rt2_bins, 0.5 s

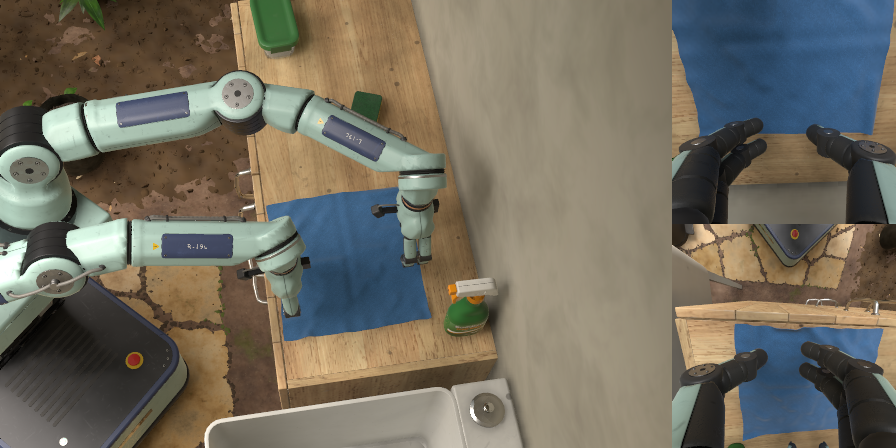R 556 361 914, -4 14 -99, -70 70 12, 42, tips 0 -33 177, 15 31 178, -15 32 178. L 685 597 888, 1 -1 -100, -71 70 -1, 54, tips 0 41 177, 15 -36 178, -15 -34 178. Camera 1002 -119 2509, -25 36 -90, 81 59 1

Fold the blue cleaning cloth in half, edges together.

0 128 128 128 128 128 128 185 128 128 128 128 128 128 128 128 128 125 131 129 128 127 127 178 128 127 128 128 130 128 128 128 128
